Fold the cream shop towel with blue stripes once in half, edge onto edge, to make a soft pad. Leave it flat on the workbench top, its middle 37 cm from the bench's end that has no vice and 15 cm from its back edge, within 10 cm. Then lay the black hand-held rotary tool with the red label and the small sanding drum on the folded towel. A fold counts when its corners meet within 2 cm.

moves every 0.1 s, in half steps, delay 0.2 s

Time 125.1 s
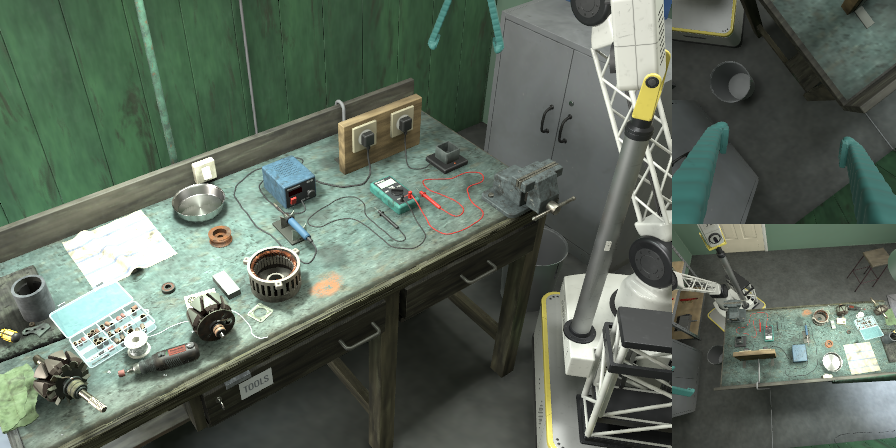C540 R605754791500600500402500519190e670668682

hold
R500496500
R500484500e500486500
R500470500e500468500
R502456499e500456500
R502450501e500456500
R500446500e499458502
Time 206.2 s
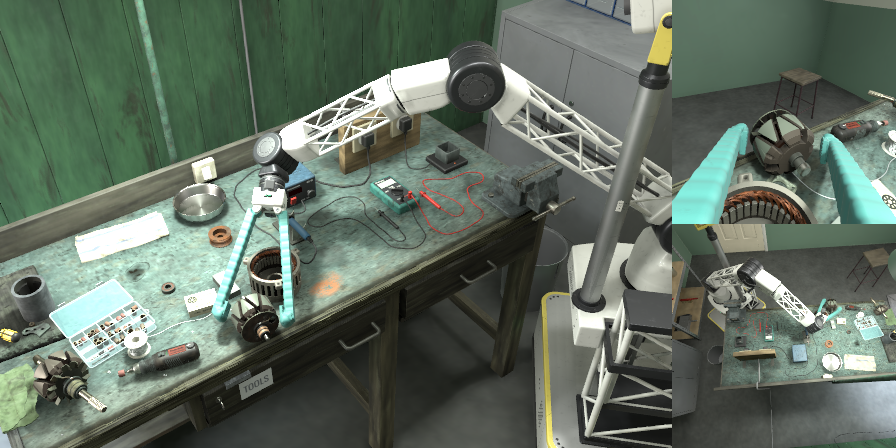C540 R448786517489549413401497511127e576681604

R502498501
R501496504
hold
R500494500
R501496498
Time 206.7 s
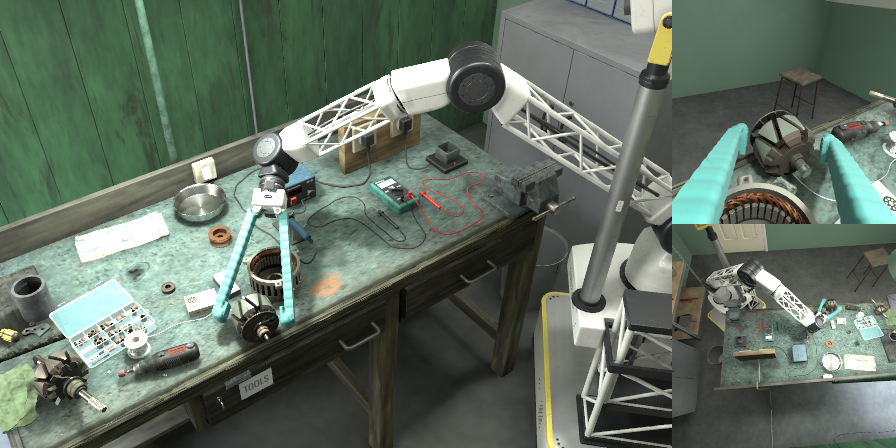C540 R448786517489549413401497511127e576681604

hold
hold
hold
R502490501
R504480499
R506468500
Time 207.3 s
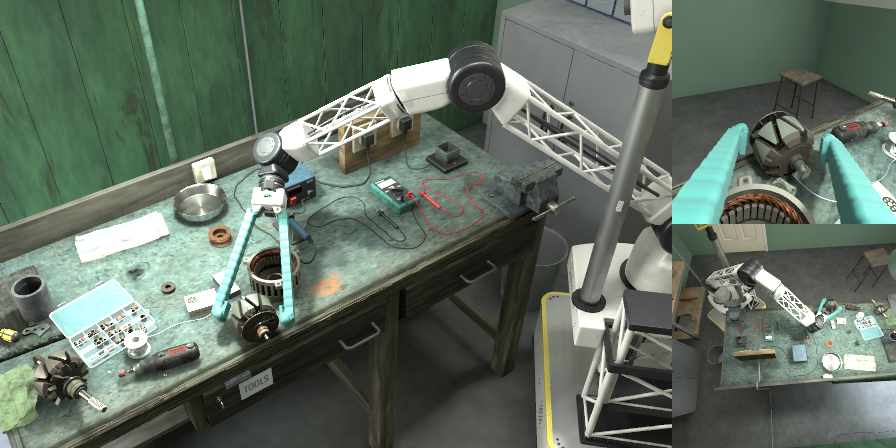C540 R448784517489549413401497511127e577680604

R504462499
R502452499499502502500
R501444498497502503500
R498432499496502507500
R492428500494502507500
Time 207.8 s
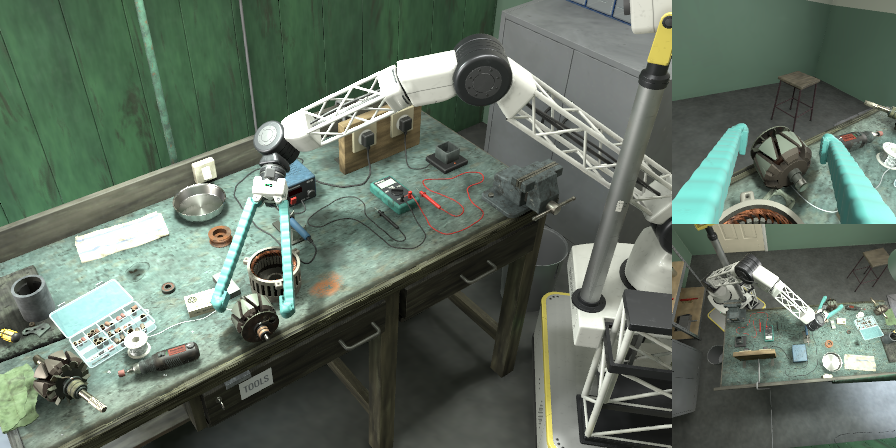C540 R449774517488548413401496512127e581675604

R479424492493502509500
R461428483492504508500
R447438475492504508500
R433452471491504510500
R426460469491504510500
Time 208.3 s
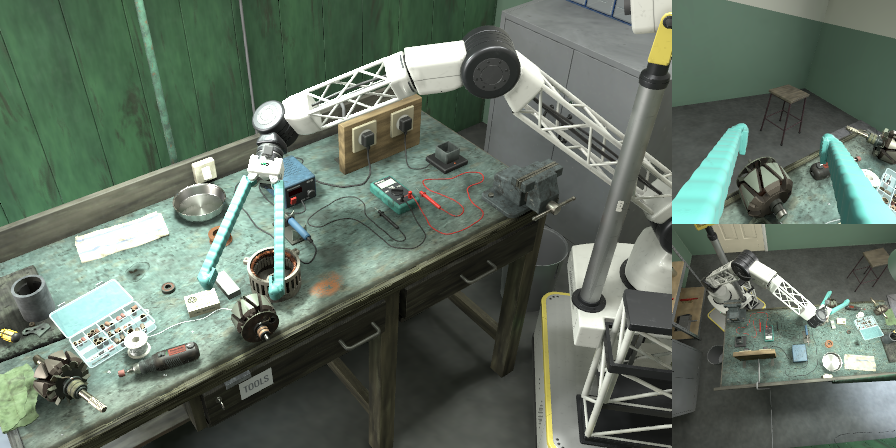C540 R439755513483543411402490515127e582673603

R426464469489506509500
R430464470489506509500
R433466471489506509500
R441470473491506510500
R448474477492504508500
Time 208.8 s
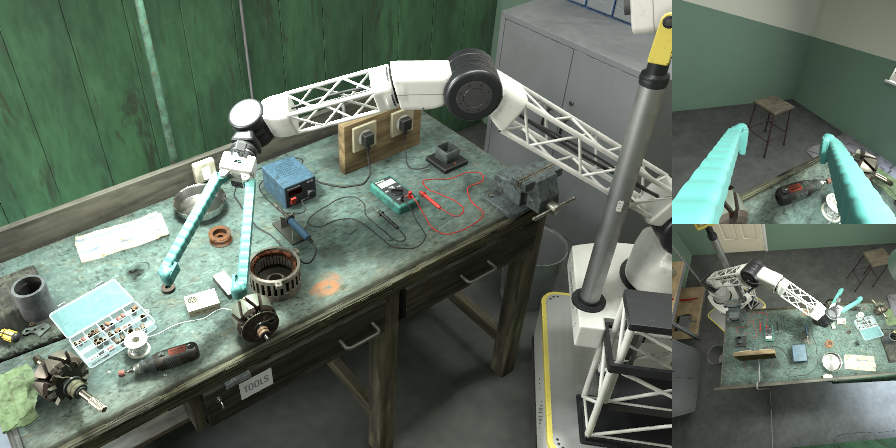C540 R421746505478537410403484517127e572686600

R457478482492504508500
R463484485
R475484487495504505500
R482486491495504505500
R491490495
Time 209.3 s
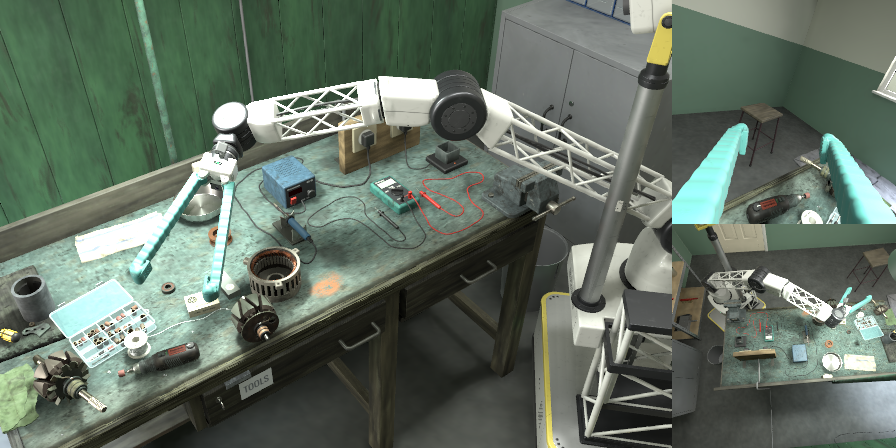C540 R411742501475533409404481519127e566697598

R498496499
hold
hold
hold
R502502501
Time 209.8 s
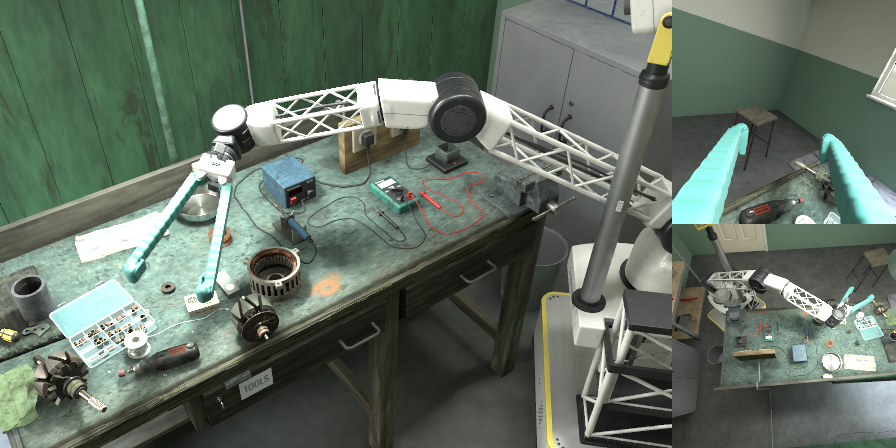C540 R410740501474531409404480521127e566696597

R502512501e500514500
R502528501e500532500
R500544500e500546500
R500550500e498548499
R500552500e498546499
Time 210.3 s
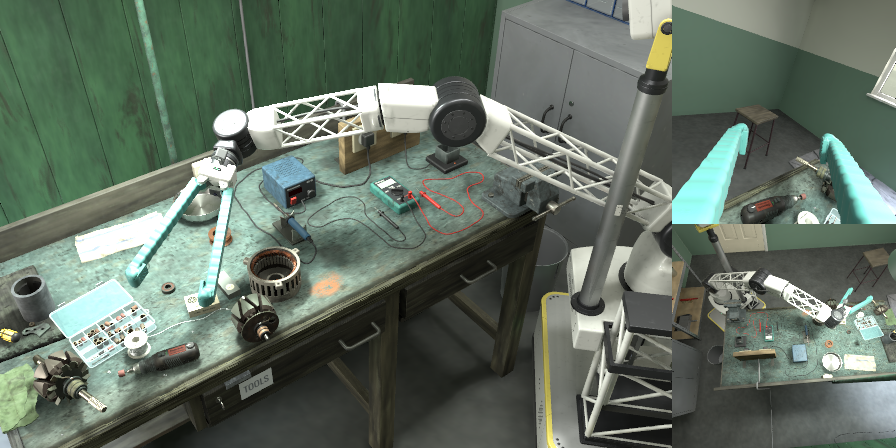C540 R410748501474531409404480521127e566702597

R502546501e500544500
R502544501e500544500
R502540501e500544500
R501542498e500544500
R501540498e500544500
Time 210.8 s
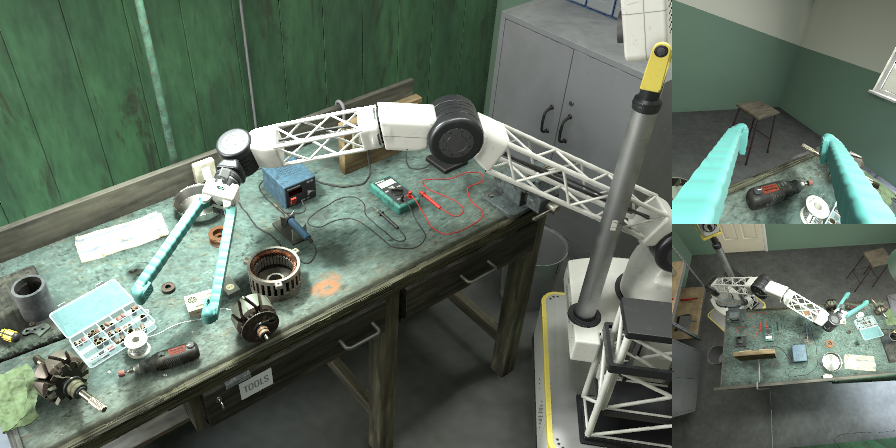C540 R410760501474531409404480521127e566714598

R500542500e500544500
R502536501e500542500
R502524501e500538500
hold
hold
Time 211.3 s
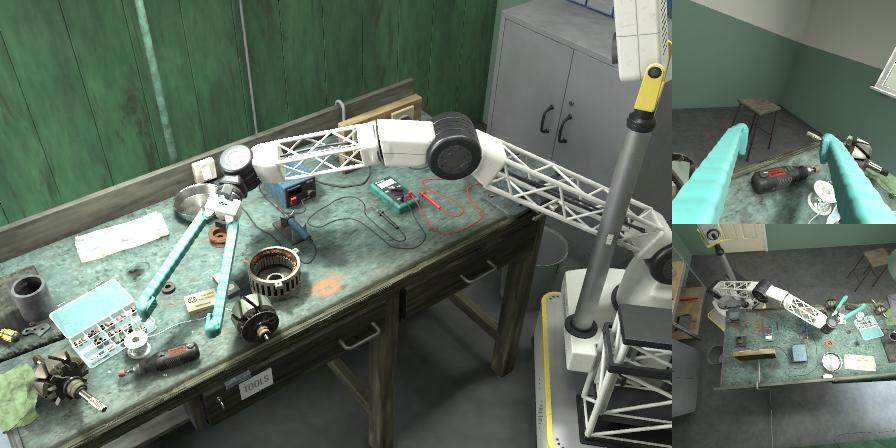C540 R410769501474531409404480521127e566725597

hold
hold
hold
R502500501500500500469
R501504498
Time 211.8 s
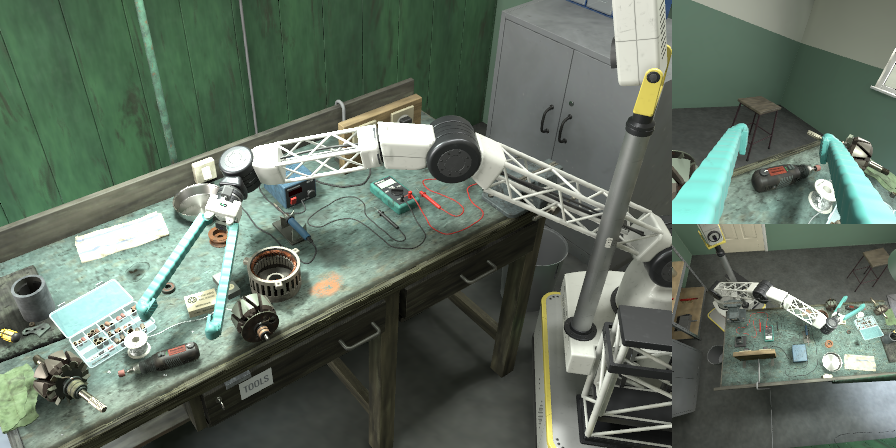C540 R410769501474531409404480521127e566725597

R501508498498498501500
R499516496495498503500
R499520498495496503500
R499520496495496503500
R499524496493496502500
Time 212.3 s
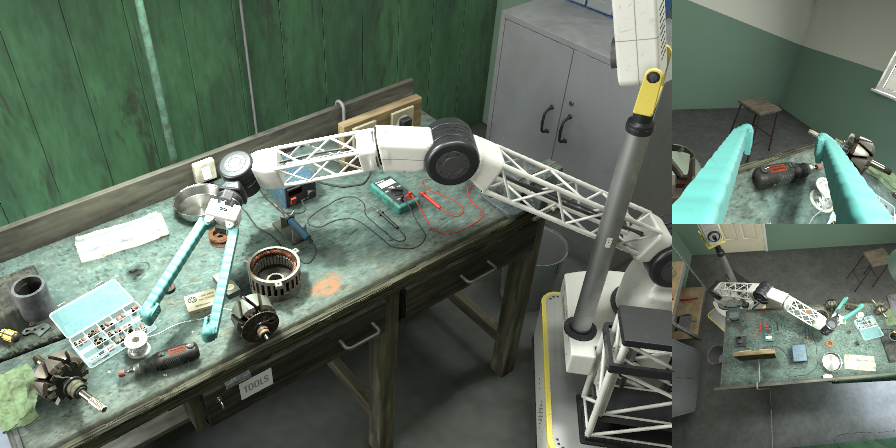C540 R410773500475528407404479520096e565728598

R501524496493496504500
R501524496
R501522498495498503500
R503518497496498501500
R502520501496498501500
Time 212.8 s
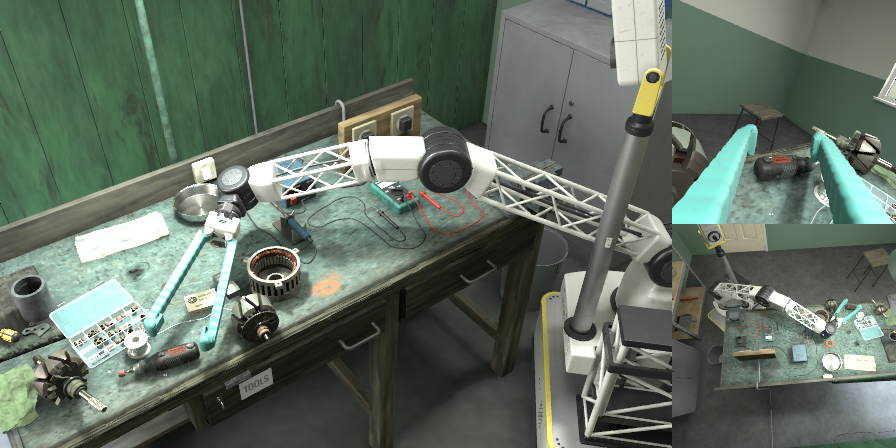C540 R410779499476524406404478518096e562734598

R500522500
R499524502498500501500
R500520500
R499518502498500499500
R499514502
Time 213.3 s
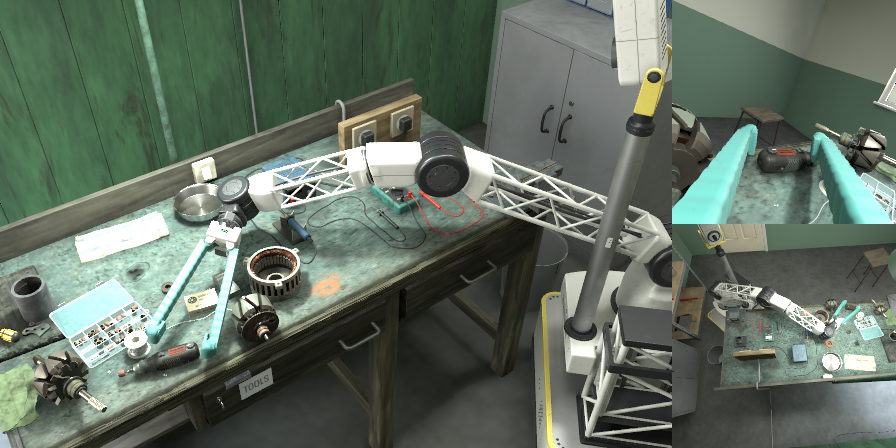C540 R410784499477521405404477518096e560737599

R499510502498500499500
R499504502
hold
hold
R496500505504500501500
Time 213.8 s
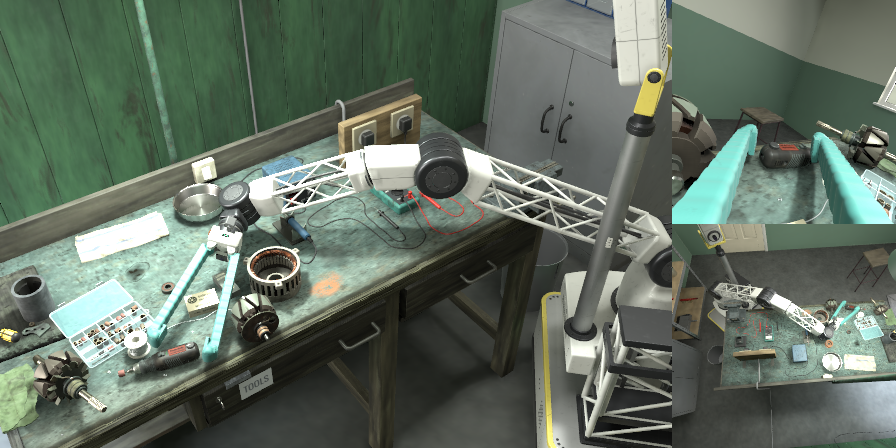C540 R410786498477520405404478518096e560738599

R495500509510502503500
R495500509514504502500
R497494510514504502500
R497496512513504504500
R497498512513504504500
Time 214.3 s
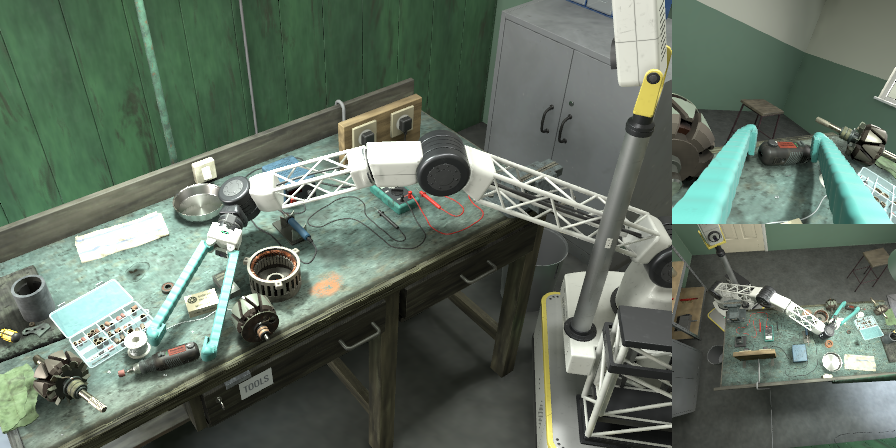C540 R409786501475528407405474518096e562734598

R497496512515504504500
R495496509515502504500
R493498510513502504500
R489500516513504504500
R488498520512506503500
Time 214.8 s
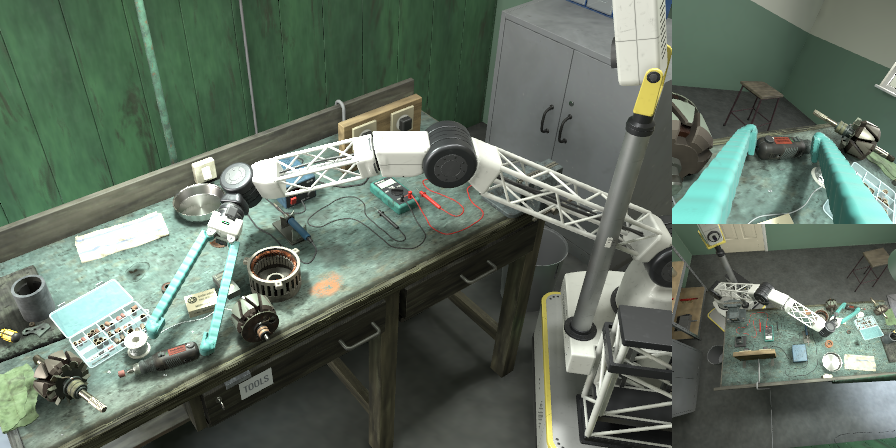C540 R408786503472536411406469517096e565729597

R490498522510506503500
R488498520508506500500
R489498518508506500500
R488500513506506500500
R487500515506506500500
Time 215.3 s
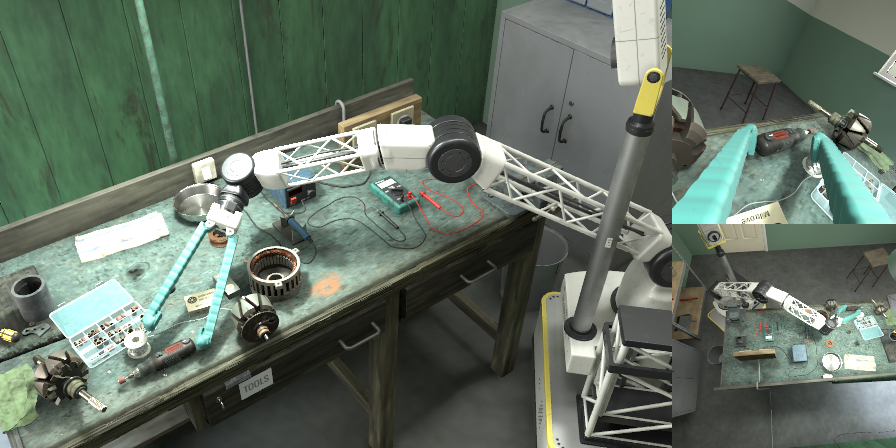C540 R404785508468543416408467518096e567725597

R486500515505506497500
R489498511504506499500
R491500510504504499500
R494498507
R496500505502502501500
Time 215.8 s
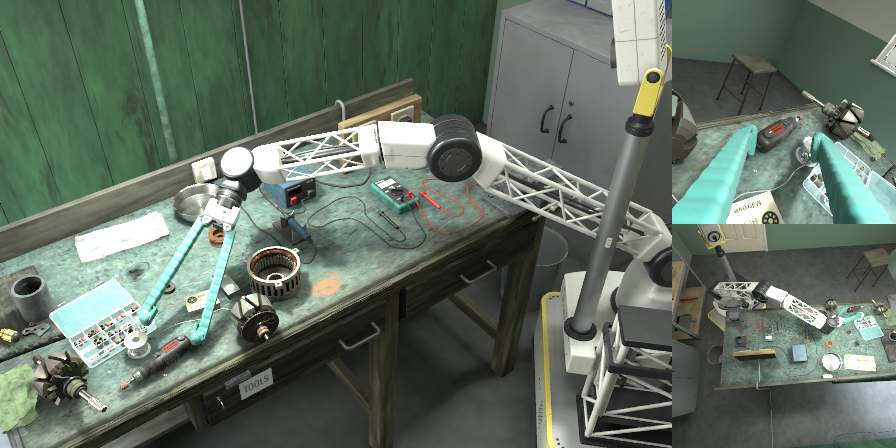C540 R401785512465547419408467521096e567724597

R500500500500502500500
hold
hold
hold
R507498498
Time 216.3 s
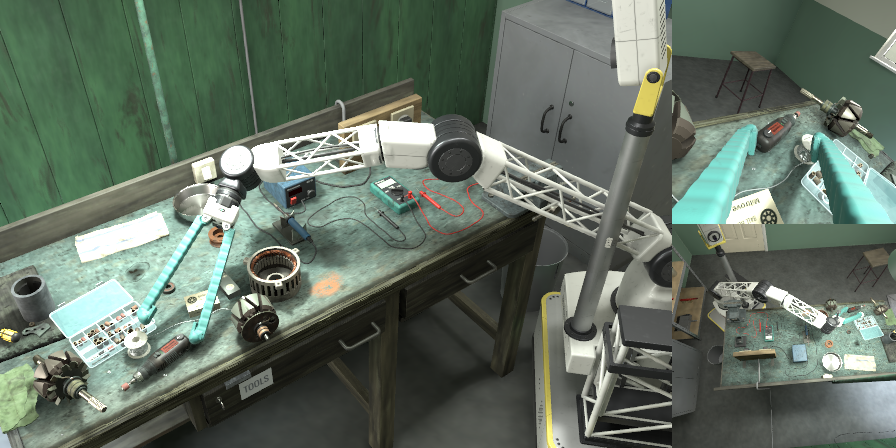C540 R401786512464548420408467522096e567724597

R512498495498500499500
R517496490494500498500
R518500488492500498500
R518498486492498498500
R518500486492498498500
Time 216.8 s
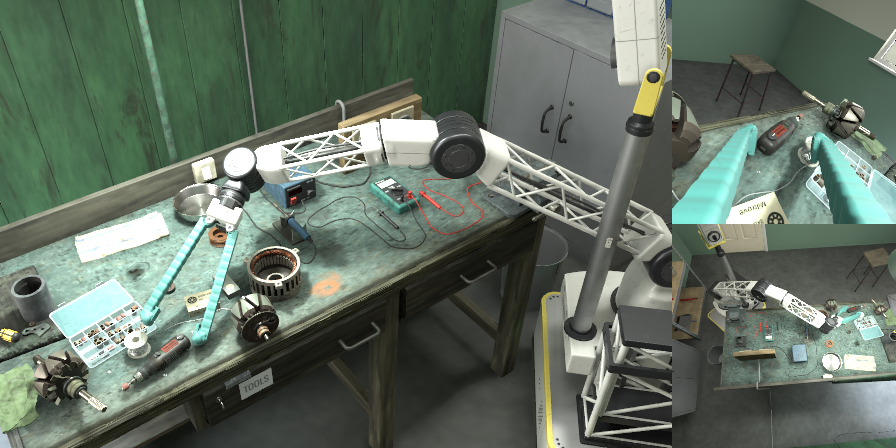C540 R404786510464545418408469523096e569721597

R514500487492500498500
R511498491492500498500
hold
hold
hold
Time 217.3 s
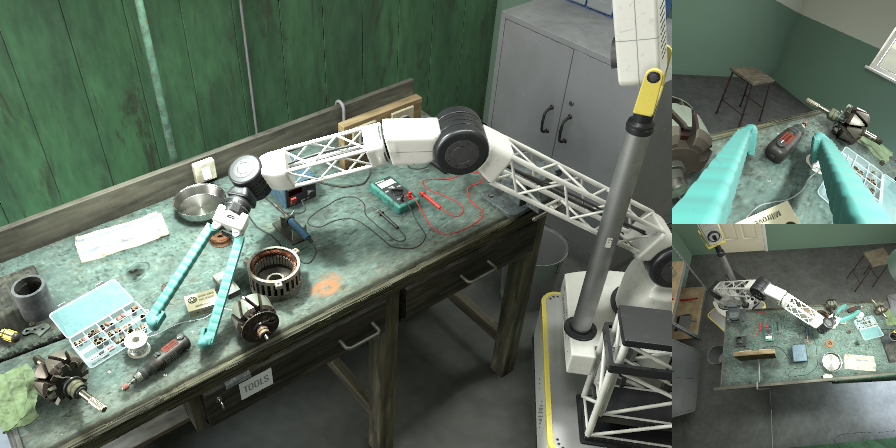C540 R407786508465540415407472525096e570719597

R500502500497502495463
R501504498494504492500
R502504499494504492500
R502502501496504493500
R502500501496504493500
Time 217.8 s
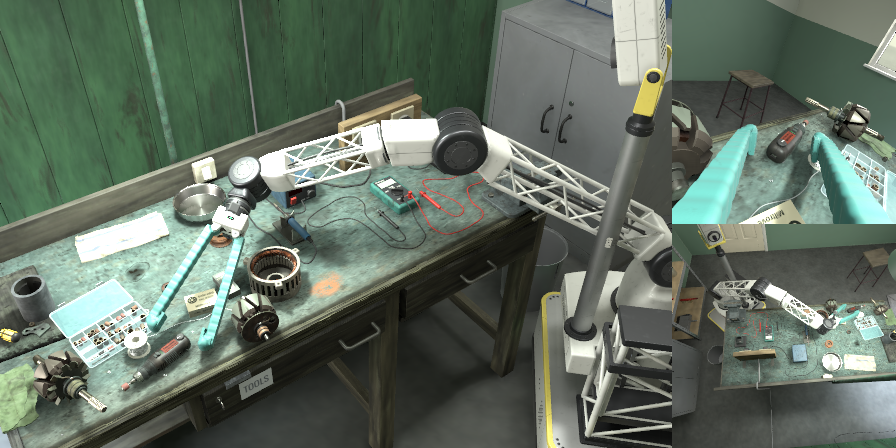C540 R407787507465539415407477527091e570720598

R500502500497502495500
R499502498497500497500
R499502496495500496500
R498504491495500496500
R496506491493502496500
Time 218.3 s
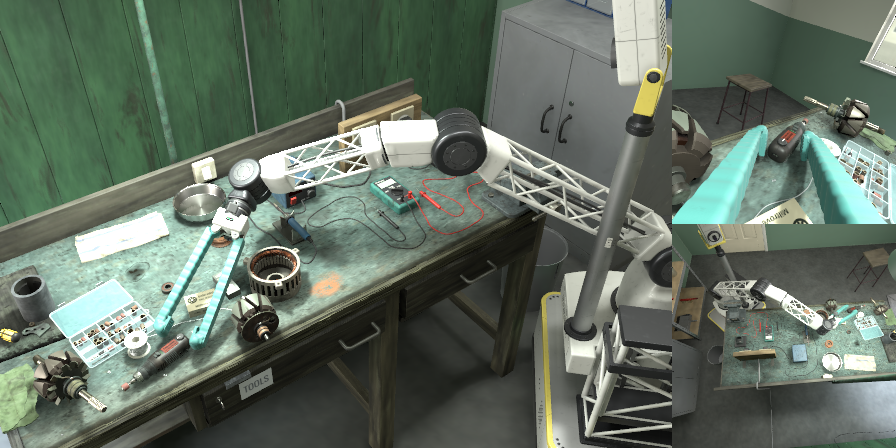C540 R407787507466538414406482529059e569721598

R495506488491502493500
R495504488491500493500
R497506489491500493500
R496506491491500495500
R498504493493502496500
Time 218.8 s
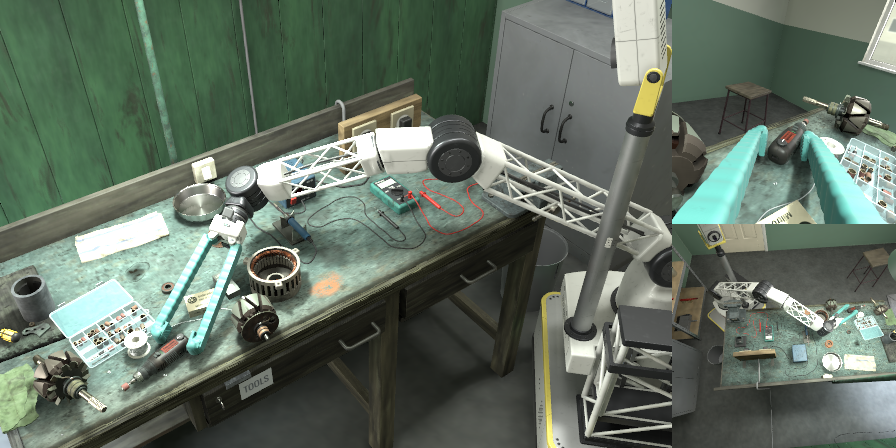C540 R405789504467534412406489531059e566726597

R498504493
R501498496498500499500
R502496499
hold
hold
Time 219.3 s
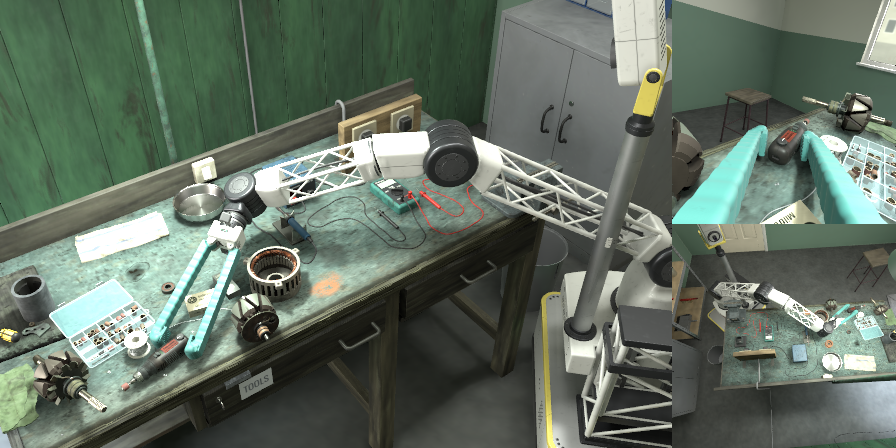C540 R405790503467532411406493532059e565728597

hold
R496500501500500500460
R491500504500500500460
R491502504500500500460
R495500503
R496500501
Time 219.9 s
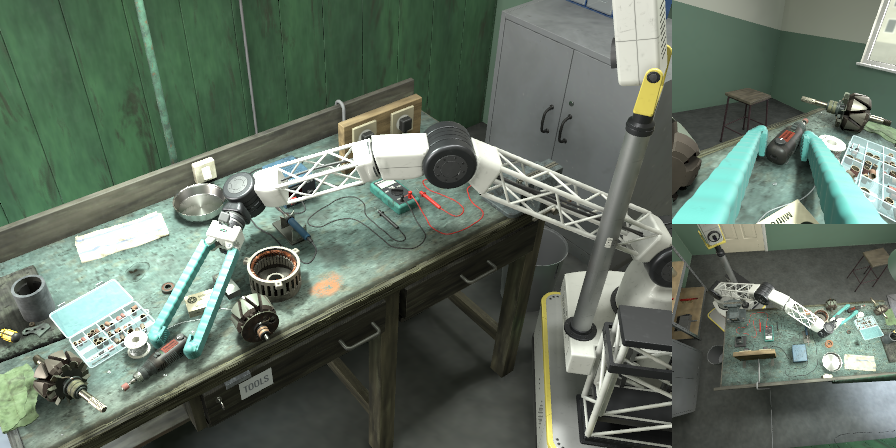C540 R403790503468532411405493532059e564730598

R498500501498500501460
R500500500498500501466
hold
hold
hold
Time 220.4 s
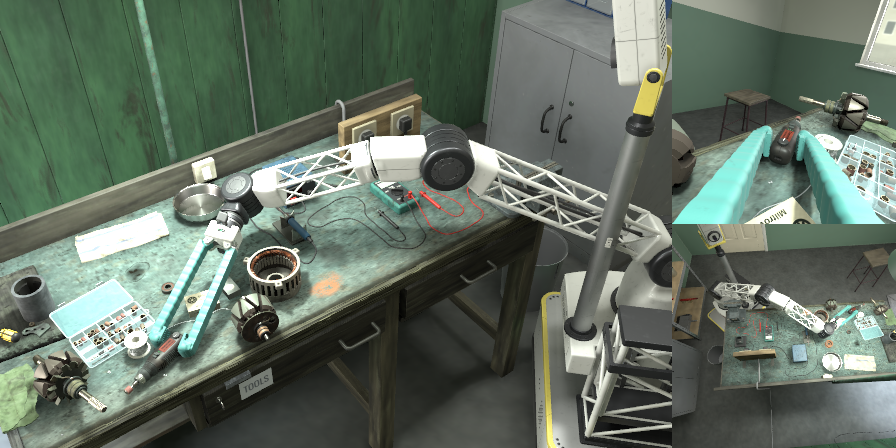C540 R403790504467531411406493532042e563731598

hold
R502494501
R504488501
R508482502
R510478503
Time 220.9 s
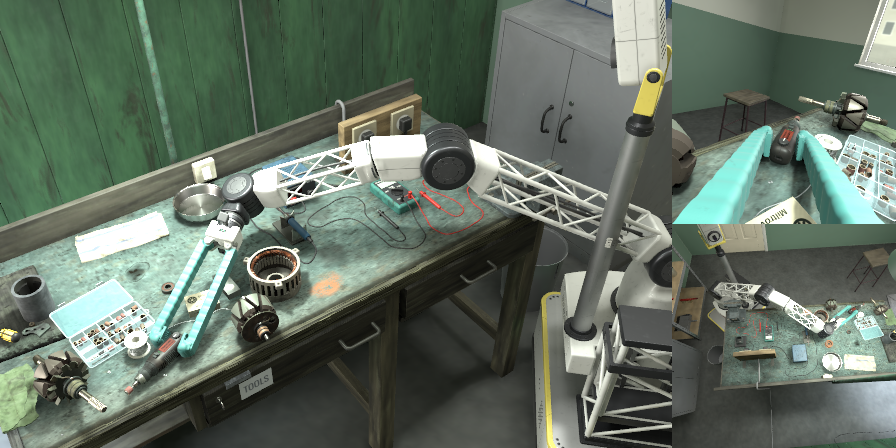C540 R403790504467531411406493532040e564730598

R510474503500500500500
R510472503
R508476502
R505484504
R504492501
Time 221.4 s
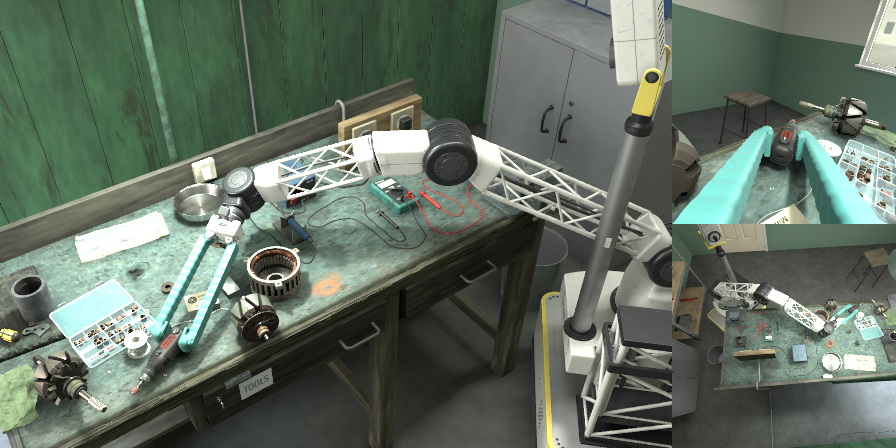C540 R405785505467532411406493532039e566726598

hold
hold
hold
R500494500
R500484500e500486500
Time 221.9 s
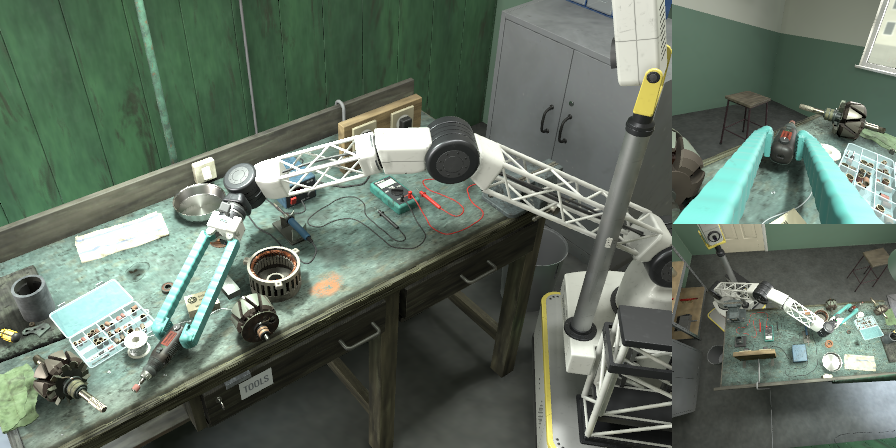C540 R405784505467532411406493532039e566726598

R502468501e500470500
R502452501e502456501
R504442501e502454501
R504442499e502454501
R504448499e500458500
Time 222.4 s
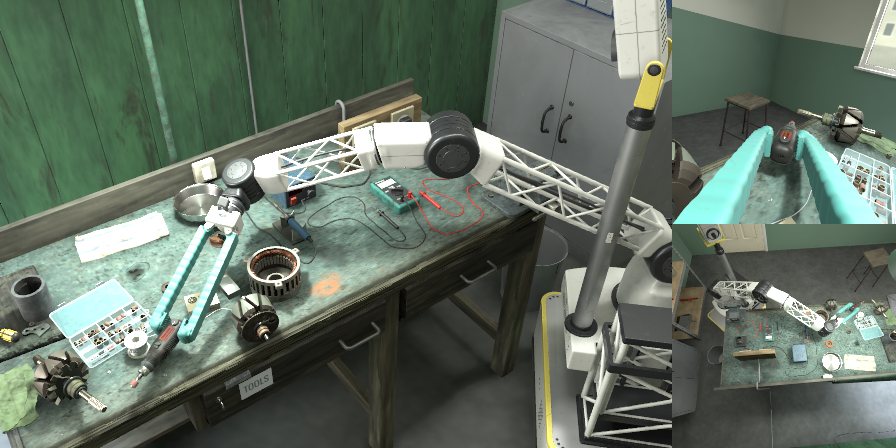C540 R404776505467532411406493532039e566718598

R502454499e498462499
R500456500e498462501
R498458501e498460501
R500454500e499456502
R502450501e502452501
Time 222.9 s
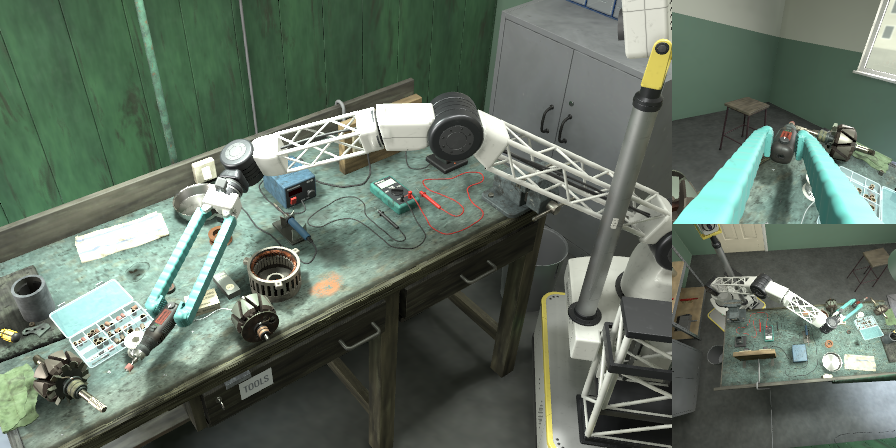C540 R405764505467532411406493532039e566707598

R504458501e500454500
R504472501e500466500
hold
hold
hold
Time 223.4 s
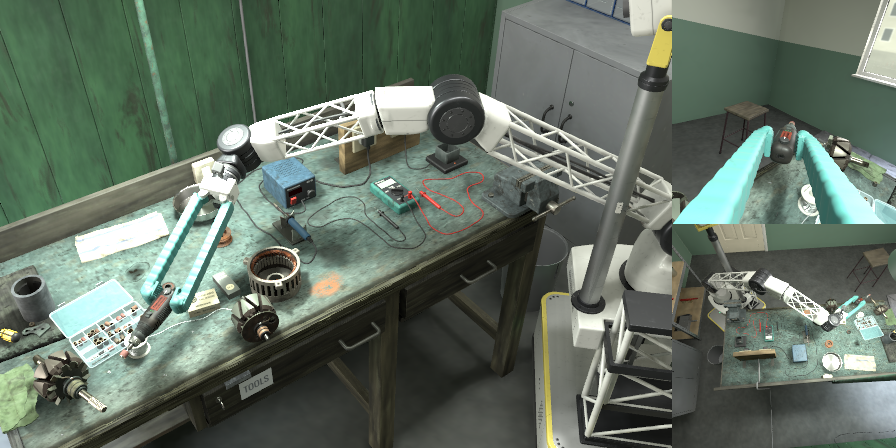C540 R405755505467532411406493532039e566697598

R502492501
hold
hold
R498496506499502502500
R494498515
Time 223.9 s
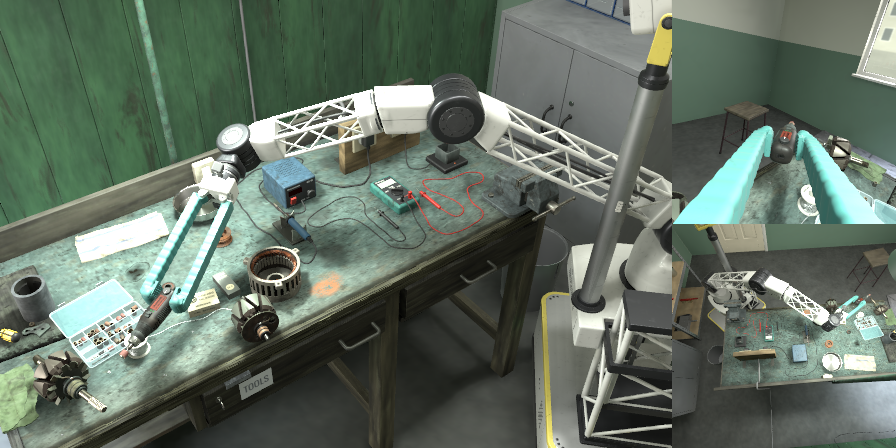C540 R405755505467532411406493532039e566698598

R491500524498504499500
R487502532498508499500
R482502541500510500500
R480500548500512500500
R477500558500512500500
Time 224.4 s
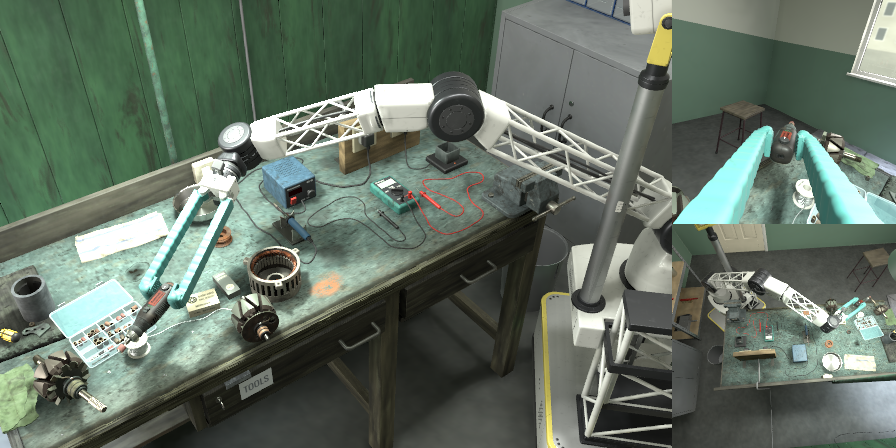C540 R401757512463531413407493537039e567696601

R473502567499514502500
R467506574500516500500
R461510580500518500500
R461508589500520500500
R459506594500522500500
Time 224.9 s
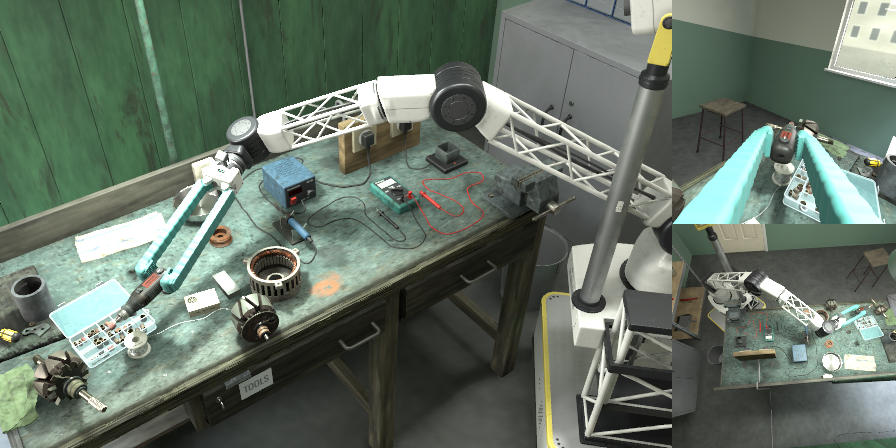C540 R393759530452531418413493548039e568694608

R459508594500522500500
R458508596502522501500
R458510596502522501500
R457512596500522500500
R453514595500522500500
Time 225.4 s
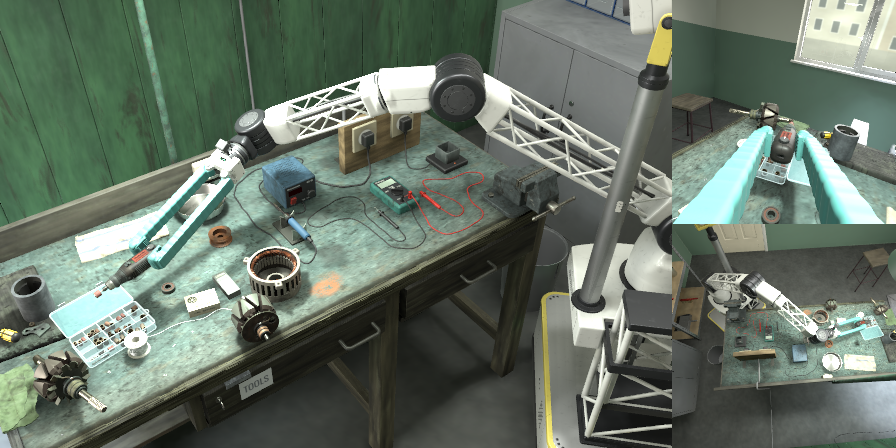C540 R383762552439531427422493562039e570693616

R453518595500520500500
R454520591499520502500
R454524591499520502500
R452526588499520502500
R454528583499518502500
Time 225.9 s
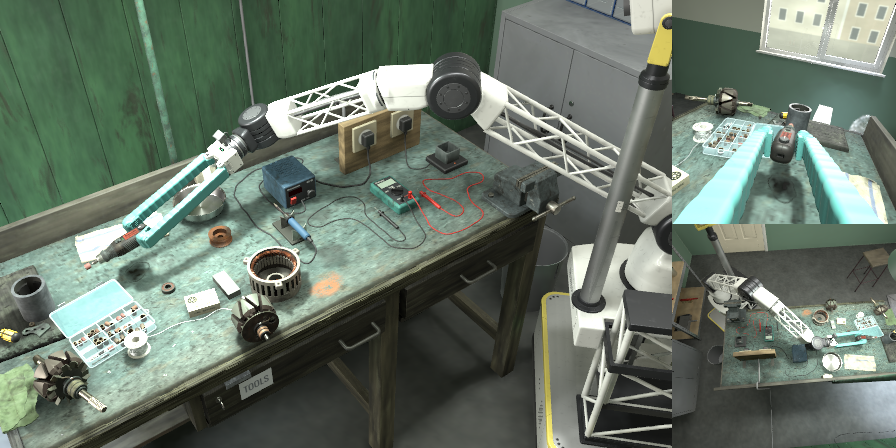C540 R370767577428532439434494575039e568697623

R458526575499516502500
R460522570499516502500
R466520561499514502500
R473516553499512502500
R482516541499510502500
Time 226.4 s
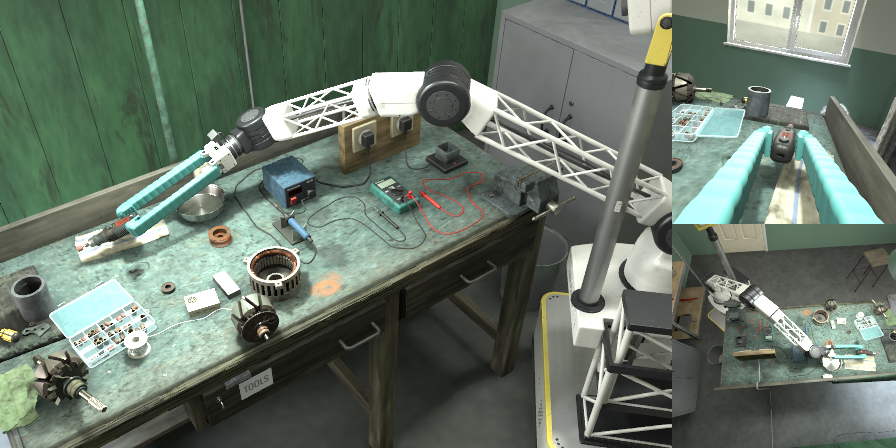C540 R357777600420532450445495584039e565706629

R492520529499508502500
R500522516
R504518507
R505518504
R506518502
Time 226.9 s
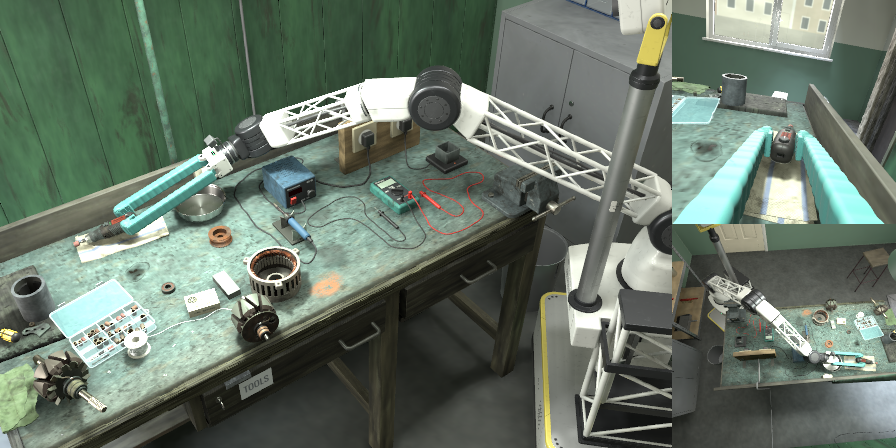C540 R353784607417531454450495587039e564708630

R503518503
R501518502
R501516502
R500512500
hold
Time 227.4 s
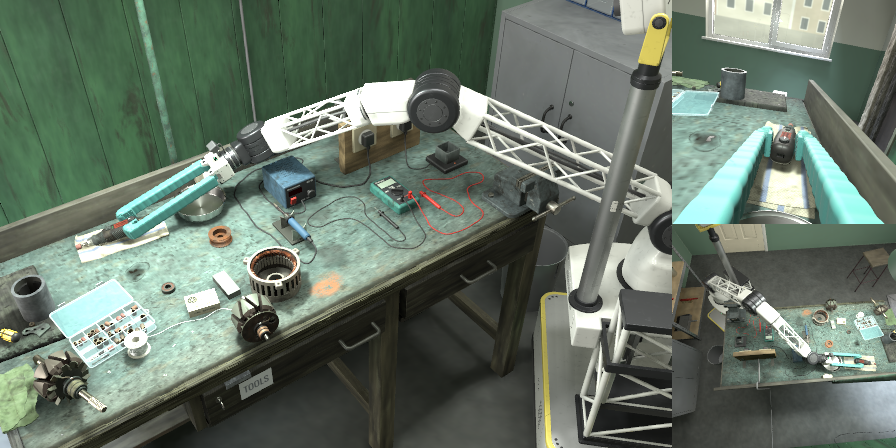C540 R353787608417531454450494586039e563711631

hold
hold
hold
hold
R500506500
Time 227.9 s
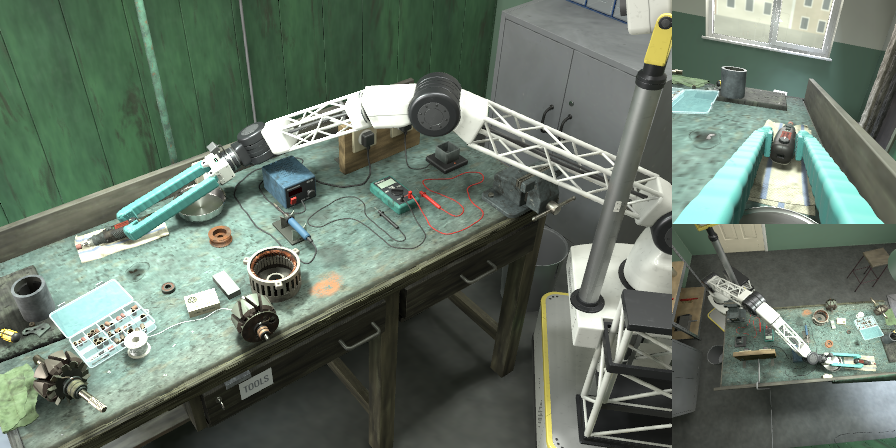C540 R353788608417531454450495587039e561714631

R498510499
hold
hold
hold
hold
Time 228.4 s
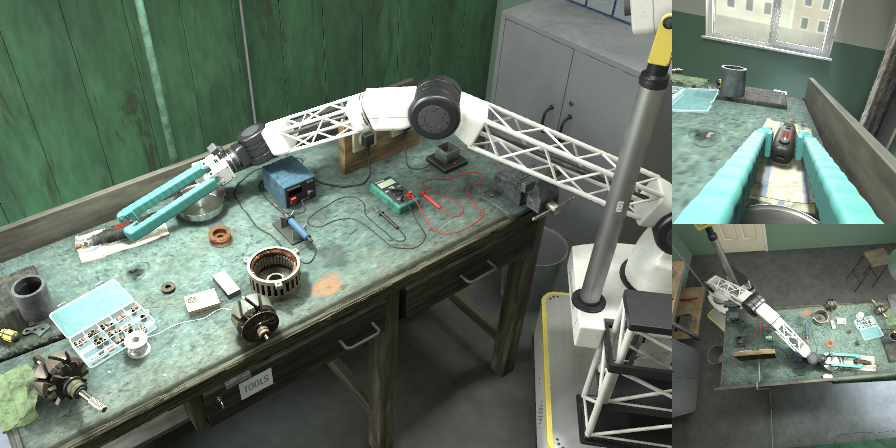C540 R353789608417531454450494587039e560716631

R501498498501500498519
R501496498
hold
R501496498500500500500
R502488499
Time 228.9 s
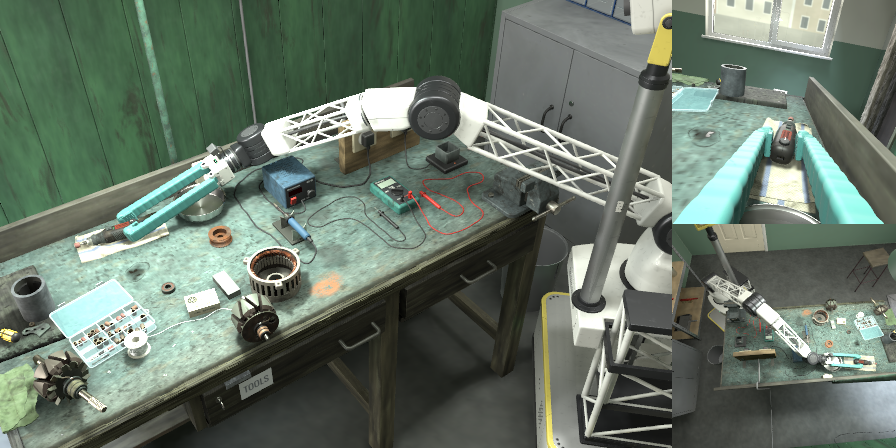C540 R353789608417531454450495587039e560716631

R504476501
R506460502
R511446499
R516432496
R522426494
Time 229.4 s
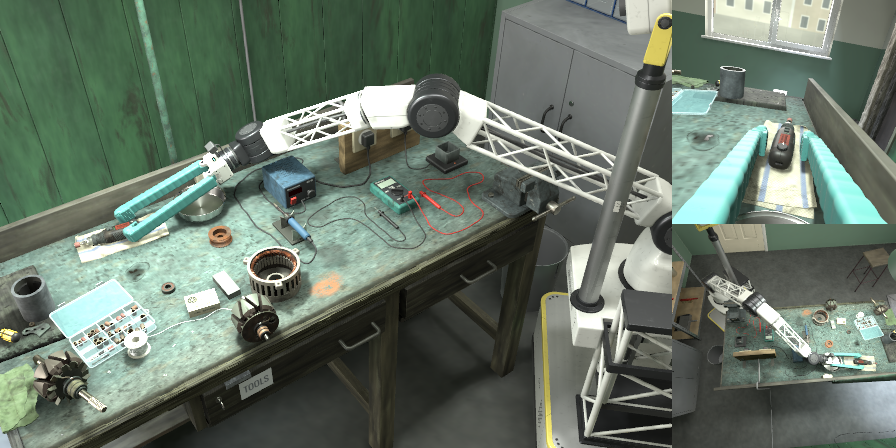C540 R352784608417531454450495587058e563711631

R543430481504500495500
R564448464505498489500
R581462448506498485500
R590478444507498483500
R589486442507498481500
